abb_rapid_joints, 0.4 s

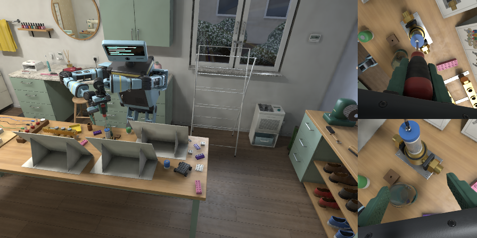R joints 117 47 -107 121 -107 45 -155, 478 -101 166, 32 47 -82, 82 -57 -1, 90. L joints 127 4 -93 65 105 -95 113, 544 -11 300, 1 0 -100, 79 -62 0, 29. Torso joints 451. Base. Camera 1727 797 1057, -84 -18 -52, -23 97 3
T_ROB_R: MoveAbsJ [117.1,47.3,-106.6,120.7,-106.9,44.6,-154.8], vmax, fine, tool0;
T_ROB_R: g_MoveTo 89.9;
T_ROB_L: MoveAbsJ [126.8,3.6,-93.2,64.8,104.7,-94.5,113.3], vmax, fine, tool0;
T_ROB_L: g_MoveTo 28.9;
Set_torso [450.8];
Set_base [0.0,0.0,0.0];

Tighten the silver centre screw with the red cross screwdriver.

T_ROB_R: MoveAbsJ [117.1,47.3,-106.6,120.6,-106.9,44.6,-154.9], vmax, fine, tool0;
T_ROB_L: MoveAbsJ [126.2,3.7,-93.4,65.2,104.2,-94.0,113.5], vmax, fine, tool0;
T_ROB_L: g_MoveTo 0.0;
Set_base [0.0,0.1,0.0];
